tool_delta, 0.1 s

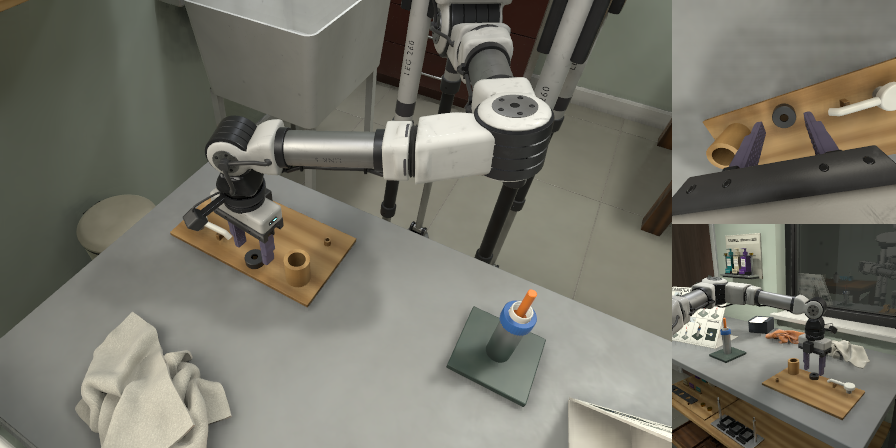R -136 632 505, 0 100 0, -81 0 59, 55. Base. Camera 678, 1 75 66, 100 -1 0

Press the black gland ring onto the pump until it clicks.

R500500501500500500492 B500500500
